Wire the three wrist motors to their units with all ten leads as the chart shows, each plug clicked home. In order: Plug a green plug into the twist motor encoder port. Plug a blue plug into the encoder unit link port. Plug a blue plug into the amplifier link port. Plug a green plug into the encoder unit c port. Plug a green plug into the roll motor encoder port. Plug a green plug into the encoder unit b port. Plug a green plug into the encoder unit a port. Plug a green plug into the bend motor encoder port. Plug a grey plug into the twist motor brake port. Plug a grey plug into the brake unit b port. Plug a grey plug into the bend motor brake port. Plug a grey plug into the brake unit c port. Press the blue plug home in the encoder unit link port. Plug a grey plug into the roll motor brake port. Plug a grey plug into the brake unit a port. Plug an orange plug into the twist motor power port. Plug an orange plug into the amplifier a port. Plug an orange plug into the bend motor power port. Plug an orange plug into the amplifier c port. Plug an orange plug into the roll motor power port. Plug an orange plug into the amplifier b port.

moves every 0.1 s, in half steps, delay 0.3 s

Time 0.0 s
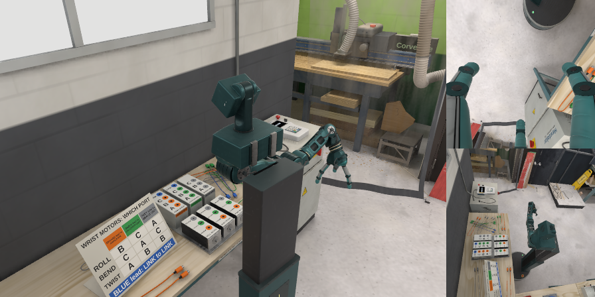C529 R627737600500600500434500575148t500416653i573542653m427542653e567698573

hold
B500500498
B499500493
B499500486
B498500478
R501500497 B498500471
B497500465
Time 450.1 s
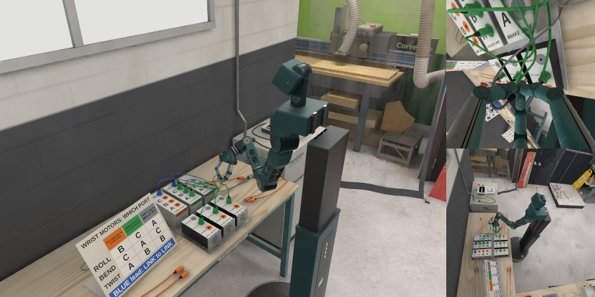C529 R491763643467578446594532489010t500484652i507504649m487507651e548751615

R501512502498502501500
R501512502
R501510502
R501510502
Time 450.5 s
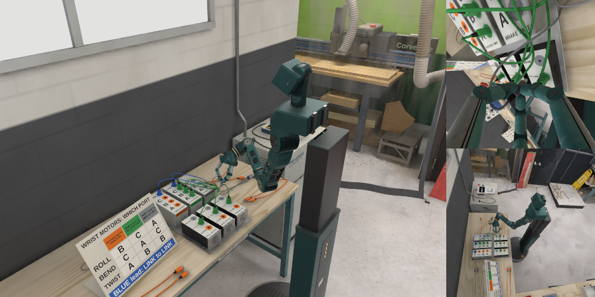C529 R491766643466577446594533488010t500484652i507504649m487507651e549751615

R501512502
R501512502501500502500
R501512502
R503512501499502503500
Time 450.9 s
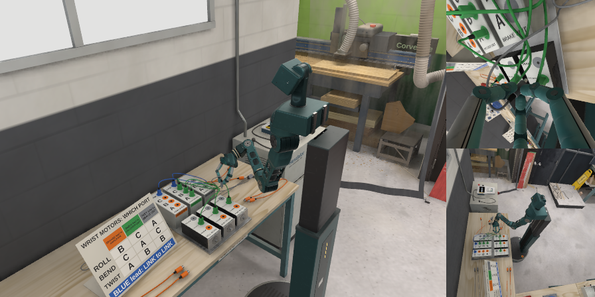C529 R491768643466577446594533487010t500484652i507504649m487507651e549752614

R503512501
R500512500t500507497i499499499
R497512499
R497512497
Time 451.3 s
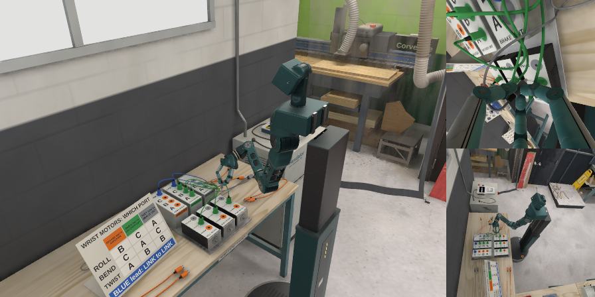C529 R491771644464576446593534487010t500484652i507504649m487507651e550752613

R497510497
R499510498
R499512498
R499512498
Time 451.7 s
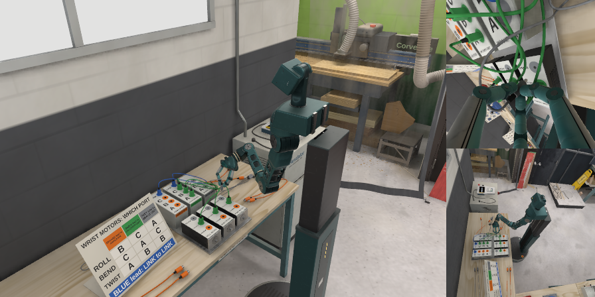C529 R491773644464576446593535486009t500485652i507504648m487508651e550752612

R497512497
R497510497
R497510497
R497510499
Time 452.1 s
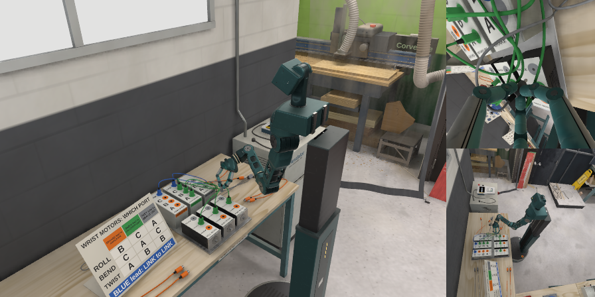C529 R491776643464576446593534486009t500485652i506504648m487508651e550753612

R497512499
R498512496
hold
hold
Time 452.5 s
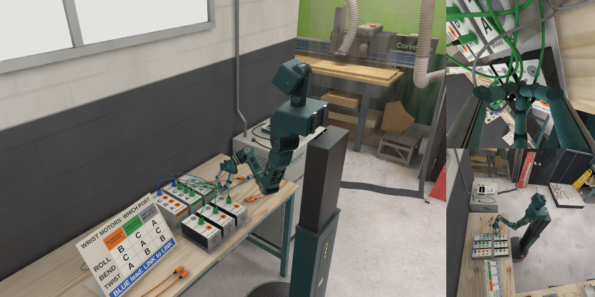C529 R490778643464576446593534486009t500485652i506504648m487508651e550753611

hold
hold
R500506500499498498500
R498512501500496496500
R498514501500496496500
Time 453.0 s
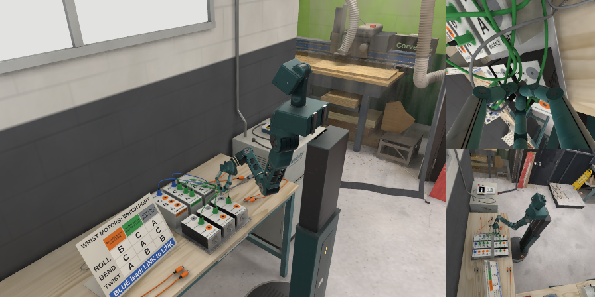C529 R490779642464576446593534486009t500485652i506504648m487508651e550753610

R498514501501496497500
R500512500
R500510500
R500508500
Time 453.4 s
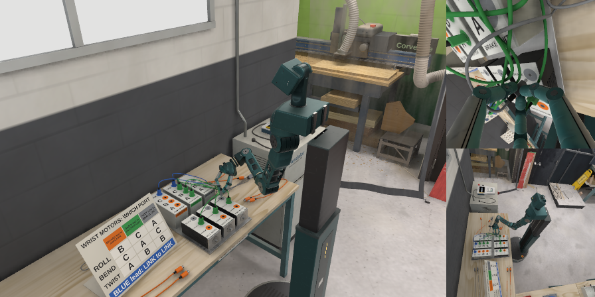C529 R490782642467577445594532489009t500485652i506504648m487508651e549753611

R500508500
hold
hold
hold
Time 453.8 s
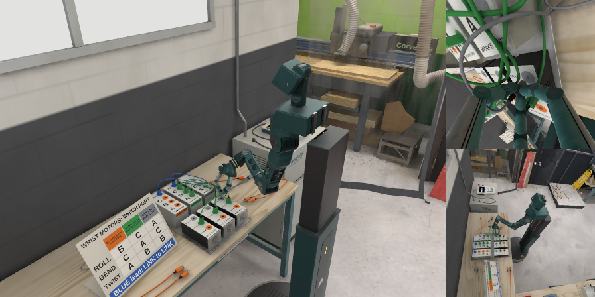C529 R490783643468577445594532489009t500485652i506504648m487508651e549753612

hold
R500502500
hold
R498502501
R498502501
R500504500
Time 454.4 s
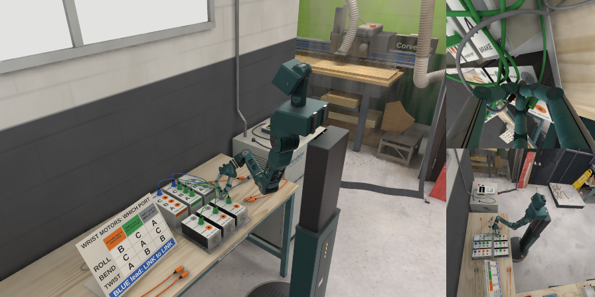C529 R490784643468577445594532489009t500485652i506504648m487508651e549753612

R500504500
R500504500
R500504500
R500506500
hold
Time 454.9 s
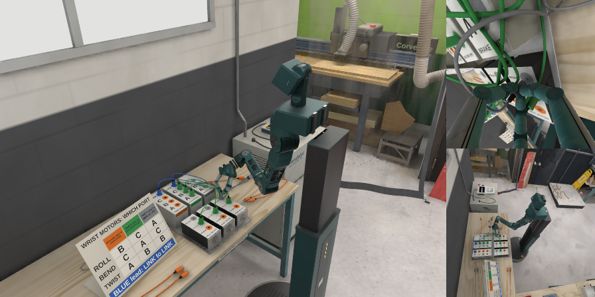C529 R490785643468577445594532489009t500485652i506504648m487508651e549753612

R500504500
R500504500
R500504500
R500504500
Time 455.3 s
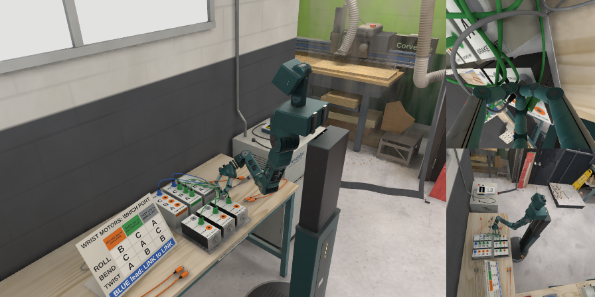C529 R490785643468577445594532489009t500485652i506504648m487508651e549753612

hold
hold
Rt500507497i499499500m509495496
Rt500509496i497498499m511494495
hold
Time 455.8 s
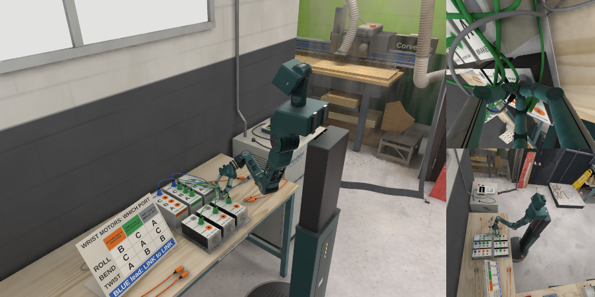C529 R490786643468577445594532489009t500485652i506504648m487508651e549753612

Ri497498498m511493494
Rt500509496i498499499
hold
hold
R497504499
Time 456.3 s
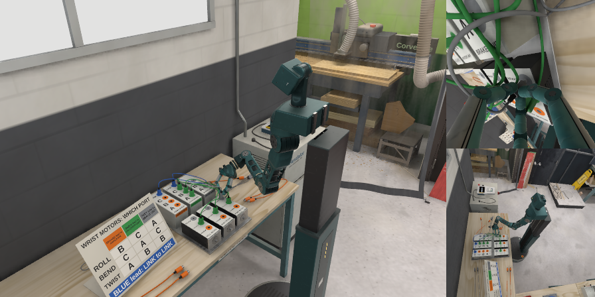C529 R490786643468577445594532489006t500485652i503502646m487508652e549753612

hold
R499506498
hold
R500508500
hold
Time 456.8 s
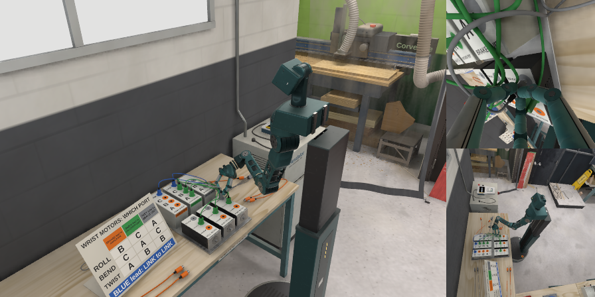C529 R490786643468577445594532489005t500485652i503502646m487507651e549753612

R498508501
R497508499
R499508498
R499510498
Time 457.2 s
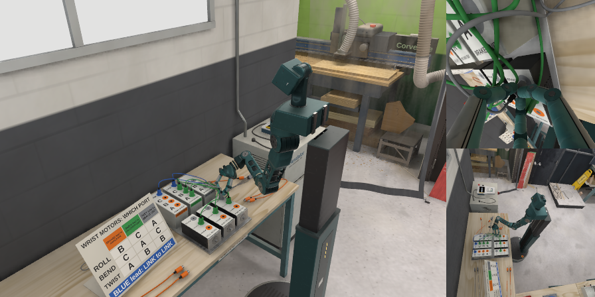C529 R490786643468577445594532489005t500485652i503502646m487507651e549753612

hold
R499508498
R499508498
R500510500
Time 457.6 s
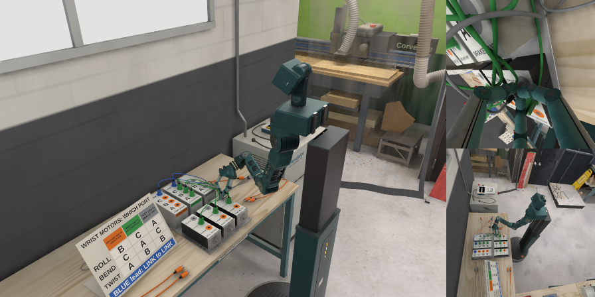C529 R490787643467577445594532489004t500486651i503501646m488507651e549753612

R500510500
R499510498
hold
hold
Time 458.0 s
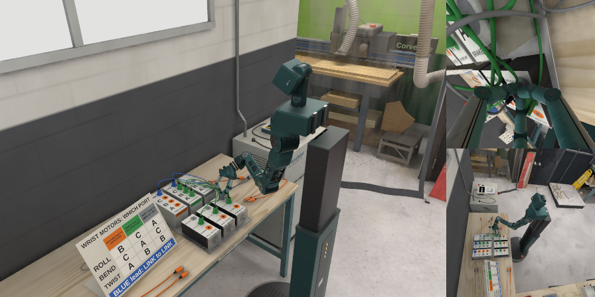C529 R490788643467577445594532489003t500487651i503501646m488507651e549753612

hold
Rt500512494i494497497m516491491
Rt500517490i489493491m522487485
Rt500518490m523487484
Ri490494492
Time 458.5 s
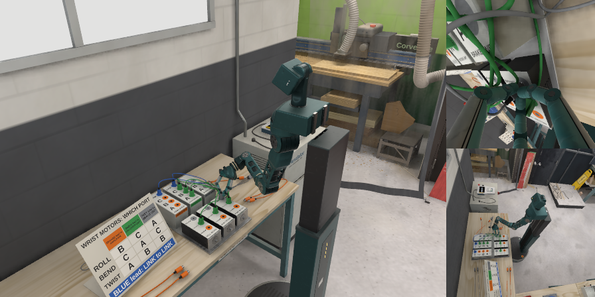C529 R490788643467577445594532489003t500487651i502501646m488507651e549753612

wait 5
R499508498
R499510498
hold
R499512498
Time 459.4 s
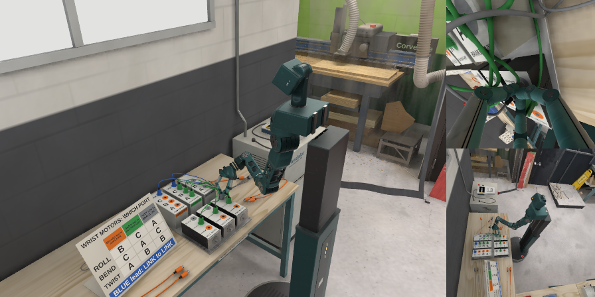C529 R490788643467577444594532489001t500488651i500500645m488507651e549753612

hold
R497512499
R497512499501500497500
R497512499
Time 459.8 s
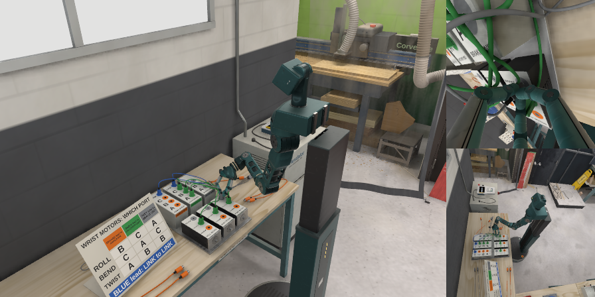C529 R490788643467576445594533489001t500488651i500500645m488507651e549753612

hold
R499510498
R499512498
hold
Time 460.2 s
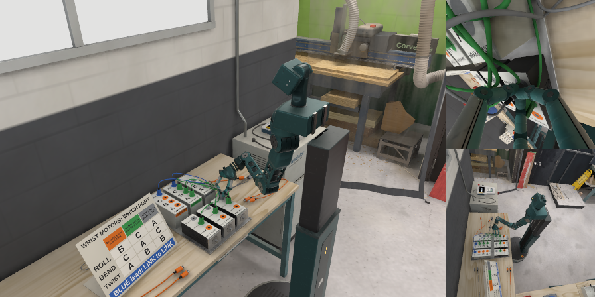C529 R490789643468577444594532489001t500488650i500500645m488507651e549753612

R499512498
hold
hold
R497510497
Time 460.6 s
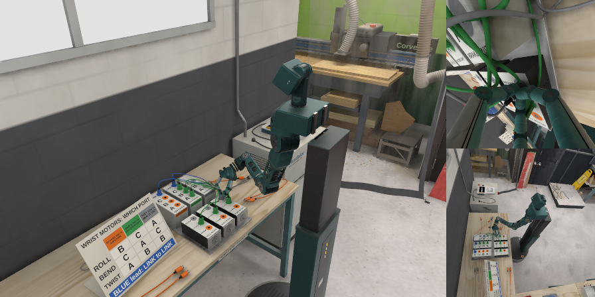C529 R490790643468577444594532489001t500488650i500500645m488507651e549753612

R497506497
R497504497
R497502497
R498498496
R498496496
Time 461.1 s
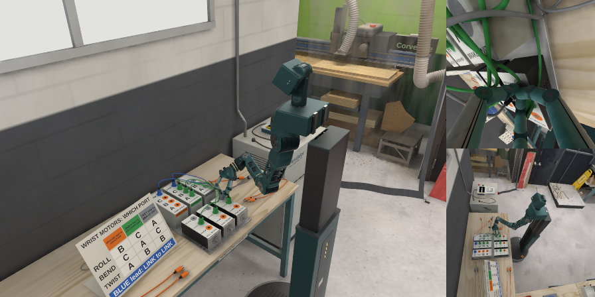C529 R490790643468577445594532489001t500488650i500500645m488507651e549753612

hold
R499496498
R499494498
hold
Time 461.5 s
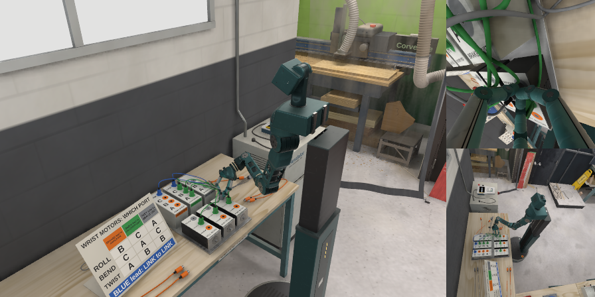C529 R490789643468577445594531489000t500488650i500500645m488507651e549753611

hold
hold
hold
hold
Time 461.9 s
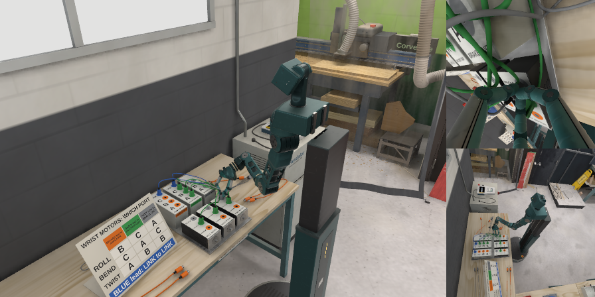C529 R490789643468577445594531489000t500488650i500500645m489507651e549753611

hold
R500494500507500497500t500515492i493496495m521488486
R500492500514500492500t500507497i501501501m512493493
R499492498516500491500t500498501i511507506m501500499
R499492498516500491500t500494502i515509507m496502501
R501494497516500491500t500494502
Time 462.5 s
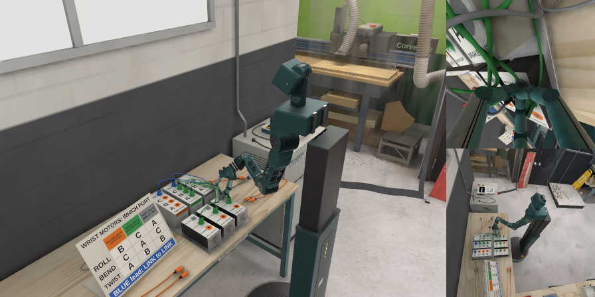C529 R490789643469579446595530490000t500488650i500500645m488507652e549753611

R501498497518500490500t500494501m496502501
R499500498518500490500
R499498498516500491500t500496500i503502500m495503500
R499498498510500494500t500495500i503502500m494504500
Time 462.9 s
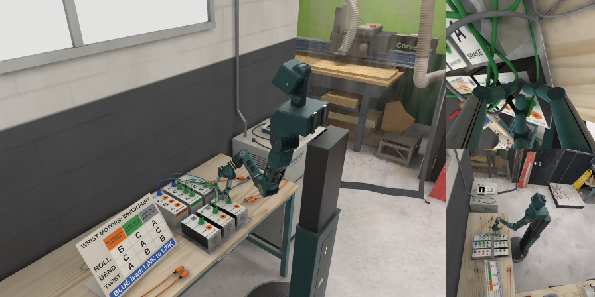C529 R490788643475586456597525494014t500484652i513507651m487508652e549754608

Rt500495500m493504500
Rm494503501
R502500499
R500492500t500500501
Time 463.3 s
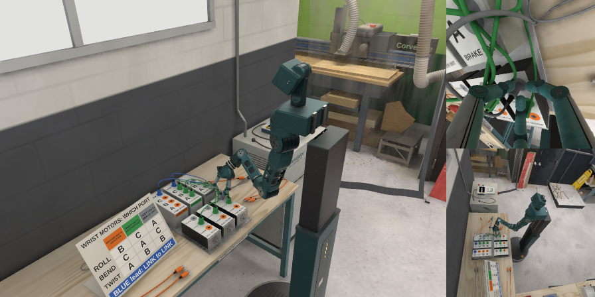C529 R490787643480592466598520496023t500479652i517510652m484509652e549755605

R500486500
R500482500t500501500m498501501
R501480502t500500499i502501500m497502501
R503472507
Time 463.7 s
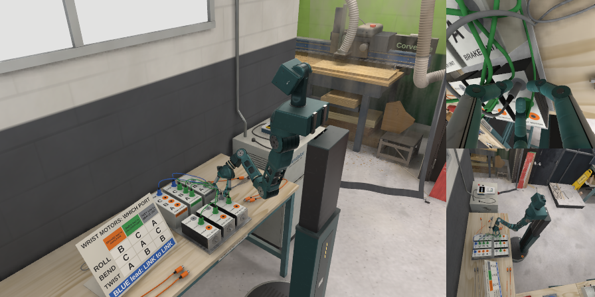C529 R490787643480592466598520496028t500476653i518510652m480511652e549754606

R507464512m498501501
R510460513t500501500m500500501
R510460513m502499499
R508460514m503498499
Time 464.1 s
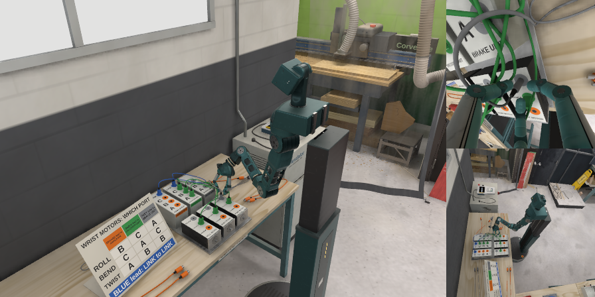C529 R490782644480592466598520496030t500477652i519511652m478513653e548754607

R508460514
R508460514
R507458512
R508458514
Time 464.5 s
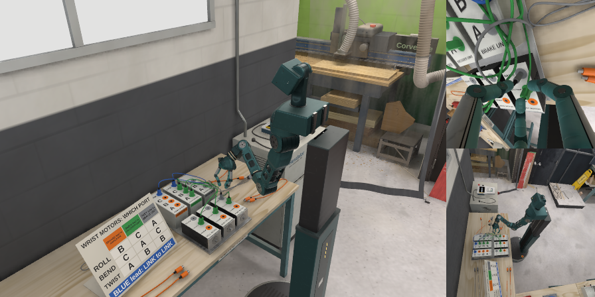C529 R492774647480592466598520496030t500477652i520511652m479512653e547752611

R508460514
R506476508
hold
hold
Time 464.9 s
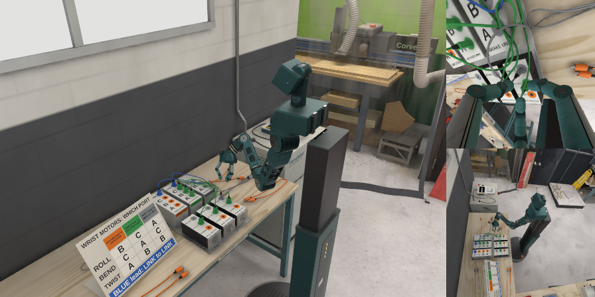C529 R494765650480592467598520496029t500478652i520511652m480512653e546750617

hold
R505508513503504497500
R515516526508506492500
R524524542515508489500
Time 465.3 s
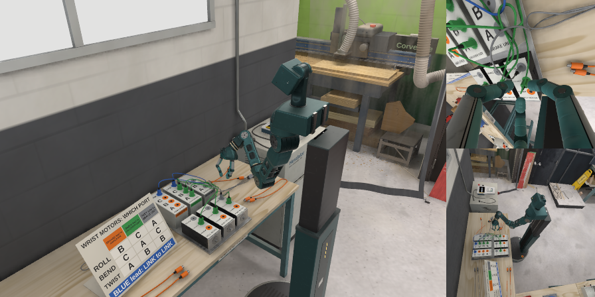C529 R495762651480592466598520496029t500478652i520511652m480512653e545749619

R531530554520510485500
R535532557521510483500
R535534557520510481500
R533536558520510481500
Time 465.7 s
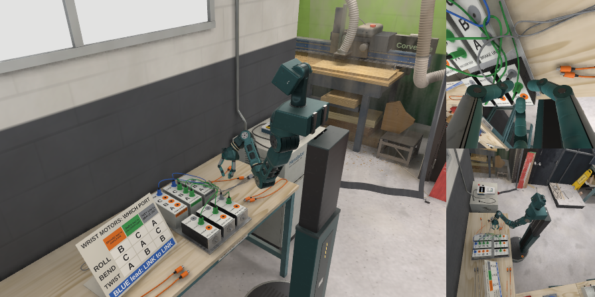C529 R498766658484595474599514493029t500478652i520511652m480511653e546749619

R533538558523510482500
R535536559523510482500
R536536556522510480500
R536534556522508480500
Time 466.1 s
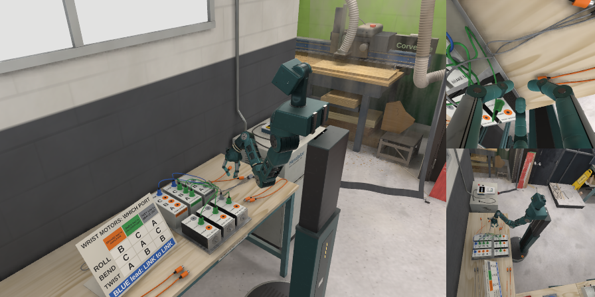C529 R506774671496599489599502486029t500478652i520511652m480511653e546748620

R536536556522508480500
R539536557523508477500
R538536556523508477500
R537536554524506479500
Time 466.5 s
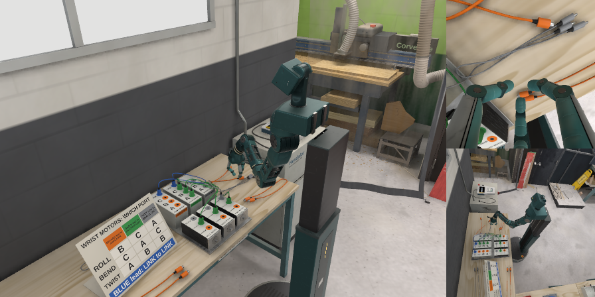C529 R514781683510599504597491479029t500478652i520511652m480511653e547749620

R539536553524506479500
R541534552524506479500
R541532552524504479500
R540532550523504477500
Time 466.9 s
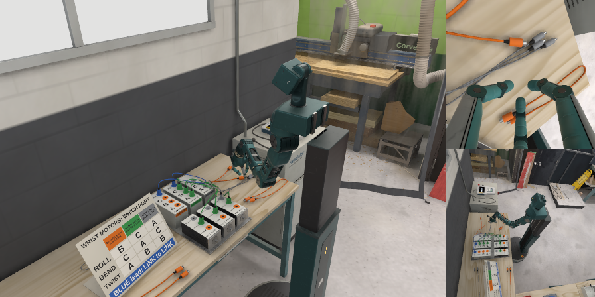C529 R523789696526595519594480472029t500478652i520511652m480511653e547749620

R540532549523502477500
R541530548526502478500
R541526546525500481500
R532520534518500486500
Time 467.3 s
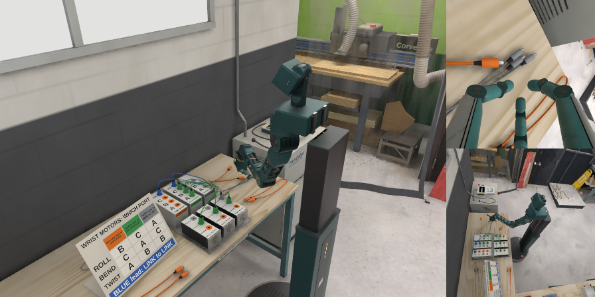C529 R532796707541585533589471464029t500478652i520511652m480511653e547748620

R520512522511500491500
R508506510507498495500
hold
hold
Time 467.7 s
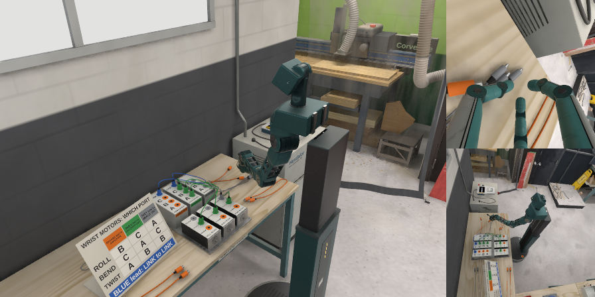C529 R540800716551574544585465459029t500478652i520511652m480511653e547748621

hold
R504504509500502500500
R510510518500504500500
R511510521500504500500
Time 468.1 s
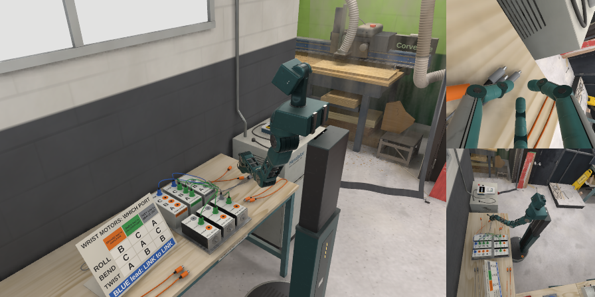C529 R541801717552572546584465460029t500478652i520511652m480511653e547748621

R511512521500504500500
R511510521501504502500
R511510517501504502500
R506506510
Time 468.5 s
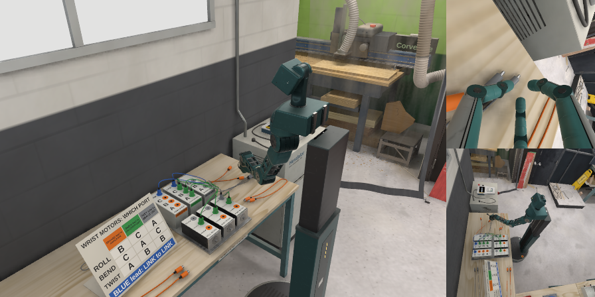C529 R542803721553572545583465457029t500478652i520511652m480511653e547746624

hold
hold
hold
hold
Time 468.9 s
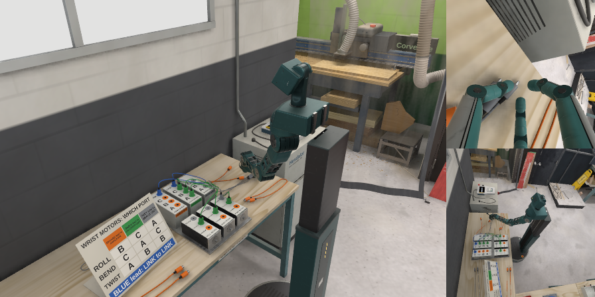C529 R544804724554572544583465455029t500478652i520511652m480511653e547744628

R500502500
hold
R499504503
R499504503
R498504501
R500504500
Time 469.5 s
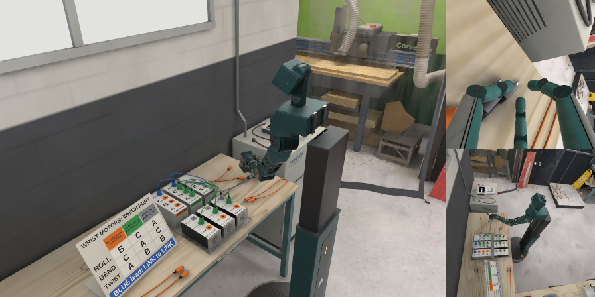C529 R544805724554572544583466456029t500478652i520511652m480511653e547744628

R500504500502498499500
R500504500
hold
hold
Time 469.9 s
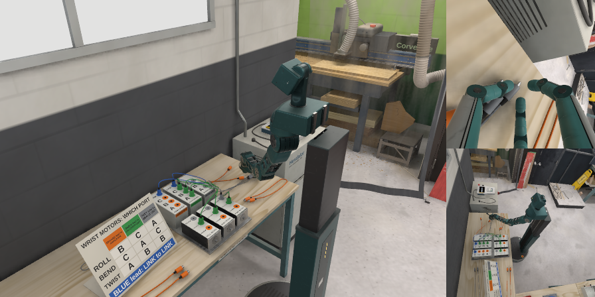C529 R544806724554572544583466456029t500478652i520511652m480511653e546743629

hold
R503500497
R507500495
R508500492
R508500492
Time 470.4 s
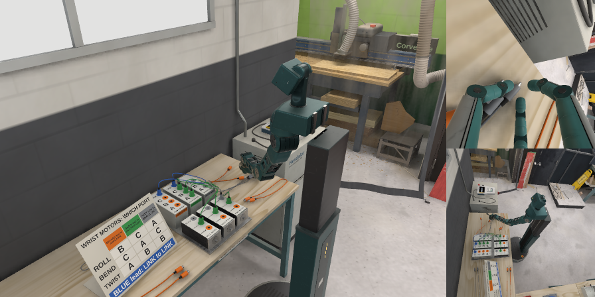C529 R544806724553572545583466456029t500478652i520511652m480511653e547744629

R507500491
R507500491
R507500491
R505500491
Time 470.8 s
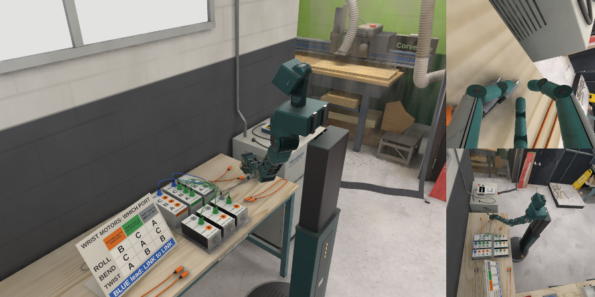C529 R546806723553572545583466456029t500478652i520511652m480511653e548745627

R507500491
R507500491
R508500492
R506500493
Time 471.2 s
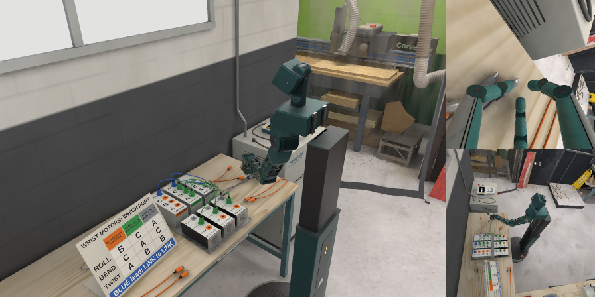C529 R547806721553572545583466456029t500478652i520511652m480511653e549746625

R506500493
R506500493
R506500493
R505500491
